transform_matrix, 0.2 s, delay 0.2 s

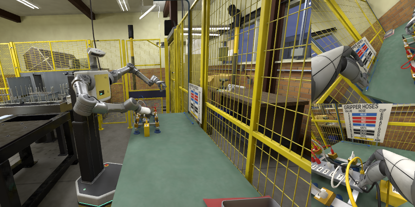R 543 -58 961, -16 54 -83, 94 34 4, 2, tips 17 37 122, 19 62 124, 7 49 68, -11 46 60. L 584 470 1112, 37 -32 -88, -67 56 -48, 12, tips 16 -31 122, 18 -71 124, 7 -47 80, -11 -43 72. Base. Camera 944 -1265 1369, -25 94 -22, 97 24 -4
right matrix: -0.300 0.940 -0.161 0.543 0.773 0.338 0.536 -0.058 0.559 0.036 -0.829 0.961; gripper: 0.002; thumb: 0.017 0.037 0.122; index: 0.019 0.062 0.124; middle: 0.007 0.049 0.068; ring: -0.011 0.046 0.060
left matrix: -0.647 -0.669 0.366 0.584 -0.763 0.565 -0.315 0.470 0.004 -0.483 -0.876 1.112; gripper: 0.012; thumb: 0.016 -0.031 0.122; index: 0.018 -0.071 0.124; middle: 0.007 -0.047 0.080; ring: -0.011 -0.043 0.072
base: 0.000 0.000 0.000

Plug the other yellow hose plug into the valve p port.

right matrix: -0.300 0.940 -0.160 0.540 0.773 0.338 0.537 -0.048 0.559 0.037 -0.829 0.962; gripper: 0.000; thumb: 0.018 0.044 0.120; index: 0.020 0.056 0.121; middle: 0.007 0.048 0.068; ring: -0.011 0.046 0.061
left gripper: 0.013; middle: 0.007 -0.047 0.079; ring: -0.011 -0.043 0.071
